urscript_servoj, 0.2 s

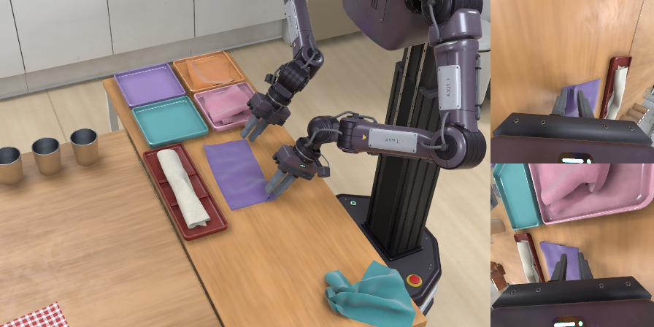R joints 9 39 -79 108 45 -61 -44, 371 -117 28, 58 -6 -81, -81 8 -59, 20. L joints 17 44 -78 107 18 -56 -30, 403 105 28, 58 -6 -81, 81 -9 59, 20. Torso joints 791. Base. Camera 1067 1300 1339, -33 -67 -67, -91 42 3
servoj([0.1631, 0.6839, -1.3795, 1.8784, 0.7800, -1.0673, -0.7652]) # right
rq_move(209) # right
servoj([0.2922, 0.7636, -1.3628, 1.8689, 0.3198, -0.9782, -0.5203]) # left
rq_move(209) # left
set_torso([0.791])
set_base([0.000, 0.000, 0.0000])

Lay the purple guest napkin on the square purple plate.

servoj([0.1697, 0.6861, -1.4182, 1.8935, 0.8413, -1.0732, -0.7949]) # right
servoj([0.2897, 0.7801, -1.4046, 1.8997, 0.3860, -0.9873, -0.5495]) # left
